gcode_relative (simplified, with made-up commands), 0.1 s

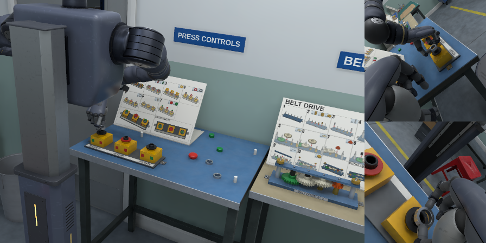R 333 98 76, 2 0 -100, -96 -26 -1, 16, tips 16 25 107, 18 67 108, 6 45 63, -10 42 56, -22 42 51. L 398 359 171, -5 -26 -97, 16 95 -26, 19, tips 15 -23 125, 15 -70 125, 6 -43 74, -10 -41 66, -22 -39 59. Camera -843 -676 700, 88 30 -38, 36 -93 8

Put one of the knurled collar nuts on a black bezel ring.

T1 G91 G1 X-0.3 Y-0.2 Z-0.7 A-0.2 B-0.2 C0.0 S1.3
T2 G91 G1 X0.0 Y0.0 Z0.0 A0.0 B0.0 C0.0 S19.2
